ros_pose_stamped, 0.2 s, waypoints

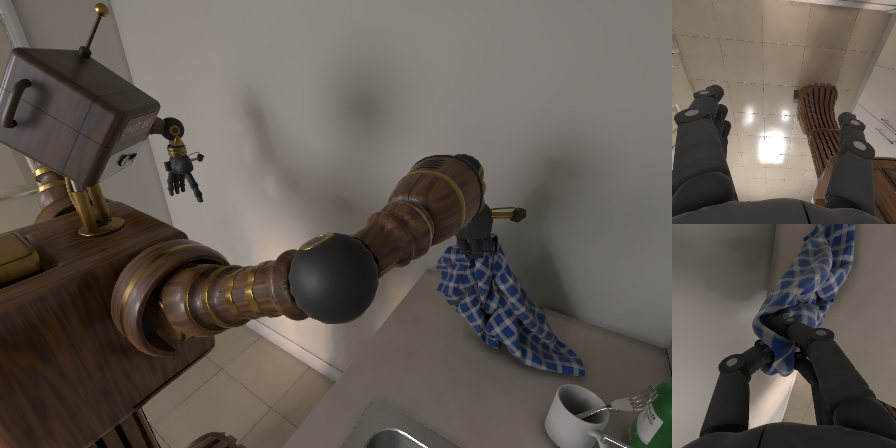R 558 -619 1186, 52 -15 -84, -84 -28 -47, 1, tips 0 -9 144, 23 -11 141, 0 10 149, -23 -1 145. L 434 371 1141, 0 0 -100, 0 -100 0, 126, tips 0 76 145, 23 -74 147, 0 -74 147, -23 -74 147. Camera -137 -731 1569, 72 53 -45, 59 -81 -2
right_pose: {position: {x: 0.5584, y: -0.6193, z: 1.1865}, orientation: {x: -0.753, y: 0.592, z: -0.265, w: 0.106}}
right_gripper: {position: 0.0010}
right_thumb: {thumb_x: 0.0000, thumb_y: -0.0090, thumb_z: 0.1444}
right_index: {index_x: 0.0230, index_y: -0.0105, index_z: 0.1408}
right_middle: {middle_x: 0.0000, middle_y: 0.0098, middle_z: 0.1490}
right_ring: {ring_x: -0.0230, ring_y: -0.0012, ring_z: 0.1445}
left_pose: {position: {x: 0.4343, y: 0.3706, z: 1.1412}, orientation: {x: 1.000, y: 0.000, z: 0.000, w: 0.001}}
left_gripper: {position: 0.1261}
left_thumb: {thumb_x: 0.0000, thumb_y: 0.0757, thumb_z: 0.1449}
left_index: {index_x: 0.0230, index_y: -0.0741, index_z: 0.1465}
left_middle: {middle_x: 0.0000, middle_y: -0.0741, middle_z: 0.1465}
left_ring: {ring_x: -0.0230, ring_y: -0.0741, ring_z: 0.1465}

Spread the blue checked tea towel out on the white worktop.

right_pose: {position: {x: 0.5589, y: -0.5867, z: 1.2319}, orientation: {x: -0.751, y: 0.563, z: -0.305, w: 0.161}}
right_gripper: {position: 0.0000}
right_thumb: {thumb_x: 0.0000, thumb_y: 0.0155, thumb_z: 0.1297}
right_index: {index_x: 0.0230, index_y: -0.0116, index_z: 0.1402}
right_middle: {middle_x: 0.0000, middle_y: -0.0117, middle_z: 0.1394}
right_ring: {ring_x: -0.0230, ring_y: -0.0105, ring_z: 0.1397}
left_pose: {position: {x: 0.4345, y: 0.3707, z: 1.1410}, orientation: {x: 1.000, y: -0.001, z: 0.000, w: 0.002}}
